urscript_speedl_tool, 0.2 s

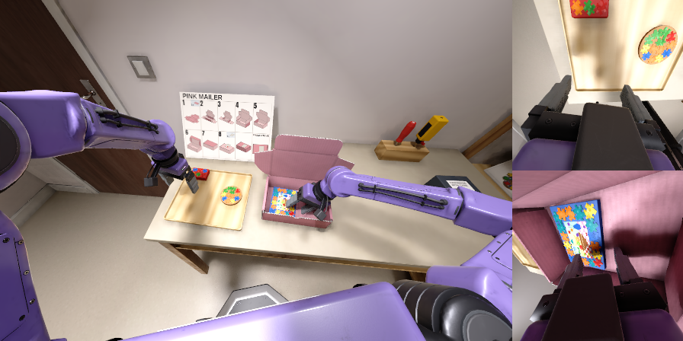R 153 584 310, -45 89 8, 88 46 -15, 59. L -260 491 348, 0 100 -1, 94 0 -33, 94. Base. Camera 619, 0 77 64, 100 0 0

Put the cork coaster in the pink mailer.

speedl(in_tool([0.002, 0.002, -0.003, 0.00, 0.00, 0.00]), a=5) # right
rq_move(94) # right
speedl(in_tool([0.000, 0.000, 0.000, 0.00, 0.00, 0.00]), a=5) # left
rq_move(1) # left
set_base([0.000, 0.000, 0.00])
